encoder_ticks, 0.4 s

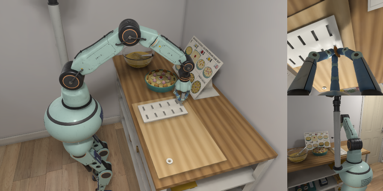R joints 10 44 80 1 52 37, 584 -107 92, 0 0 -100, 67 -75 0, 7, tips 0 -10 146, 12 7 147, -9 4 145. Torso joints 320. Base. Camera 104 -980 921, 21 74 -63, 96 -27 0
2166,2553,2957,2061,2635,2471,7,0,-10,146,12,7,147,-9,4,145,320,0,0,2048

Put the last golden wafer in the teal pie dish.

2095,2550,2909,2055,2690,2147,0,0,-5,144,5,2,143,-4,5,144,320,0,0,2048
